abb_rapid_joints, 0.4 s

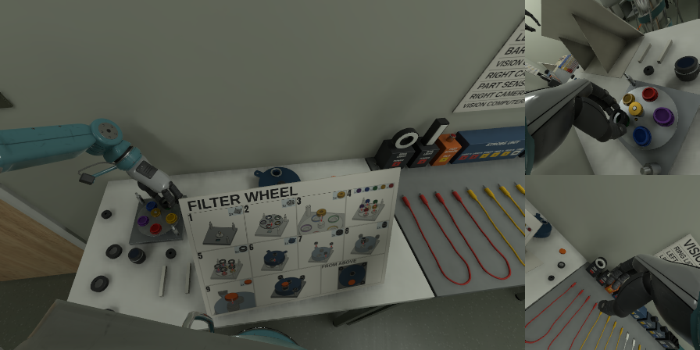R joints 41 56 5 99 70 -98 -12, 471 -438 343, 0 0 -100, 92 39 0, 34, tips 15 22 124, 24 71 125, 6 71 125. L joints 71 59 -99 73 130 -60 -104, 421 343 51, 0 0 -100, 12 99 0, 28, tips 15 -24 124, 24 -67 126, 7 -66 125. Torso joints 371. Base. Head 10 52. Camera 121 14 620, 60 11 -79, 18 -98 0
T_ROB_R: MoveAbsJ [40.7,56.0,4.5,98.7,70.4,-98.3,-11.7], vmax, fine, tool0;
T_ROB_R: g_MoveTo 34.3;
T_ROB_R: Set_thumb [15.1,22.0,124.3];
T_ROB_R: Set_index [23.7,71.4,125.1];
T_ROB_R: Set_middle [6.4,71.1,125.2];
T_ROB_L: MoveAbsJ [71.1,58.7,-99.2,72.9,129.6,-59.8,-103.7], vmax, fine, tool0;
T_ROB_L: g_MoveTo 27.7;
T_ROB_L: Set_thumb [15.5,-23.7,124.2];
T_ROB_L: Set_index [24.3,-66.6,125.7];
T_ROB_L: Set_middle [6.6,-66.3,125.2];
Set_torso [370.6];
Set_base [0.0,0.0,0.0];
Set_head [10.4,52.1];

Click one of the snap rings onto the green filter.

T_ROB_R: MoveAbsJ [40.6,56.0,4.6,98.7,70.4,-98.2,-11.7], vmax, fine, tool0;
T_ROB_R: g_MoveTo 34.1;
T_ROB_R: Set_thumb [15.2,22.3,124.6];
T_ROB_R: Set_index [23.5,71.5,125.1];
T_ROB_R: Set_middle [6.4,71.6,125.9];
T_ROB_L: MoveAbsJ [71.1,57.5,-101.1,71.4,130.6,-58.7,-104.8], vmax, fine, tool0;
T_ROB_L: g_MoveTo 12.3;
T_ROB_L: Set_thumb [17.4,-44.1,118.9];
T_ROB_L: Set_index [22.4,-54.5,122.4];
T_ROB_L: Set_middle [6.3,-58.8,122.7];
